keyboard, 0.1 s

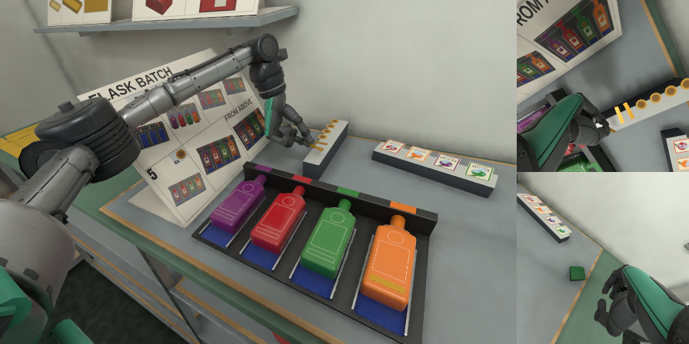R 501 248 122, 0 100 0, 53 0 85, 3, tips 18 34 106, 18 60 108, 6 44 74, -10 40 66, -21 39 59. L 87 298 496, 75 59 -31, 54 -81 -22, 0, tips 15 -41 124, 17 -52 126, 6 -44 65, -10 -41 58, -22 -41 52. Base. Head 31 29. Camera 391, -6 61 79, 100 9 0

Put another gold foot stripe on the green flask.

R> x1 L> d1 r2
